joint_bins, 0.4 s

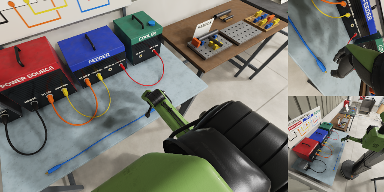R joints -8 16 107 -68 -14, 416 -298 83, -9 -41 -91, 97 19 -19, 31, tips 15 25 124, 24 71 125, 6 70 125, -10 40 65. Torso joints 909. Base. Head -33 58. Camera 108 -38 800, 44 -29 -85, -55 -84 0

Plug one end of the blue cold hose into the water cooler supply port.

104 134 127 181 183 88 128 128 128 128 128 128 128 128 127 128 128 129 128 128 128 128 128 128
